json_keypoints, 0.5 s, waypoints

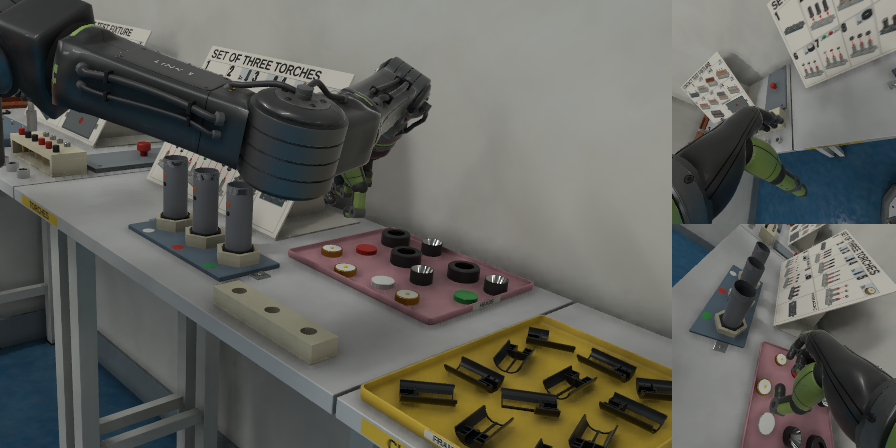R 437 -412 95, 1 1 -100, 61 79 1, 26, tips 16 18 107, 16 75 107, 6 44 74, -10 41 66, -21 39 59. L 390 215 181, 0 -1 -100, -100 0 0, 96, tips 15 12 123, 21 -106 124, 4 -106 125, -13 -107 122, -28 -104 102. Base. Camera -523 -881 422, 85 42 -31, 46 -88 7
{"right": {"points": [436.5, -413.7, 215.2, 423.2, -430.3, 94.8, 451.1, -393.8, 95.5], "thumb": [15.9, 18.3, 106.9], "index": [16.3, 74.8, 107.3], "middle": [6.2, 43.8, 73.7], "ring": [-9.9, 40.5, 65.7], "little": [-21.2, 38.9, 59.0]}, "left": {"points": [390.0, 216.0, 301.5, 332.2, 215.3, 181.4, 448.2, 215.3, 181.6], "thumb": [15.0, 12.0, 123.1], "index": [21.1, -105.7, 124.2], "middle": [4.0, -106.2, 125.3], "ring": [-12.6, -106.9, 121.5], "little": [-28.1, -104.4, 102.2]}, "base": [0.0, 0.0, 0.000]}

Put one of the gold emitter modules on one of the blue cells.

{"right": {"points": [439.8, -425.0, 144.3, 427.1, -443.2, 24.2, 453.8, -405.8, 24.5], "thumb": [15.9, 18.1, 106.1], "index": [16.0, 75.0, 107.1], "middle": [6.2, 43.5, 74.6], "ring": [-9.9, 40.3, 66.6], "little": [-21.0, 38.6, 59.1]}, "left": {"points": [390.4, 214.7, 301.6, 332.2, 214.9, 181.7, 448.2, 214.9, 181.5]}, "base": [0.1, -0.1, 0.000]}
